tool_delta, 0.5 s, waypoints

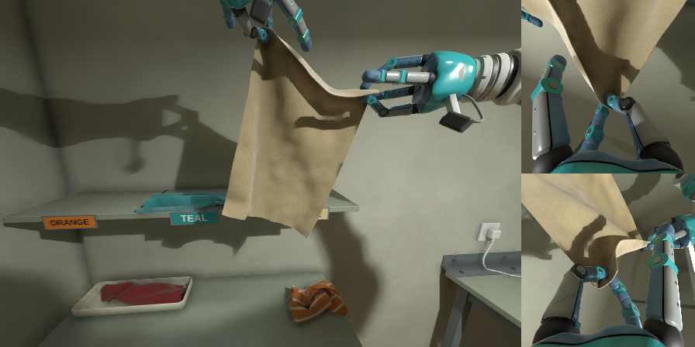R 185 -80 333, -88 -2 47, 2 -100 -1, 0, tips 0 -8 120, 83 0 119, 0 5 118, -76 0 122. L 8 -171 336, 27 29 92, -48 87 -13, 0, tips 0 3 124, 75 0 122, 0 -4 127, -75 0 122. Base. Head 0 12. Camera 1326, 0 21 98, 100 0 0

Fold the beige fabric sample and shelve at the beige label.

R470569481522485502500t500521484i501500499m500473476r500500500 L505487506507513469500t500469473i501500499m500548455r499500500 B500500500 E500501
